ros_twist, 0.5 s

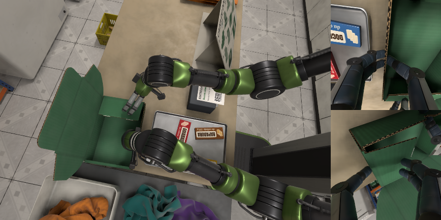R 750 -17 94, 44 48 -76, -8 86 50, 57, tips 0 -38 145, 12 38 146, -12 35 147. L 685 107 60, 8 -15 -98, 100 6 7, 0, tips 0 6 143, 12 -8 145, -12 -7 146. Base. Camera 590 201 727, 3 -34 -94, -97 -24 5

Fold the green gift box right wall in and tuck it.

right_twist: {linear: {x: 0.001, y: 0.005, z: -0.010}, angular: {x: -0.21, y: 0.03, z: 0.04}}
right_gripper: {position: 0.041}
right_thumb: {thumb_x: 0.000, thumb_y: 0.002, thumb_z: 0.000}
right_index: {index_x: 0.000, index_y: -0.004, index_z: 0.000}
right_middle: {middle_x: 0.000, middle_y: 0.000, middle_z: 0.000}
left_twist: {linear: {x: 0.000, y: 0.000, z: 0.000}, angular: {x: 0.00, y: 0.00, z: 0.00}}
left_gripper: {position: 0.000}
left_thumb: {thumb_x: 0.000, thumb_y: 0.000, thumb_z: 0.000}
left_index: {index_x: 0.000, index_y: 0.000, index_z: 0.000}
left_middle: {middle_x: 0.000, middle_y: 0.000, middle_z: 0.000}
cmd_vel: {linear: {x: 0.000, y: 0.000}, angular: {z: 0.000}}
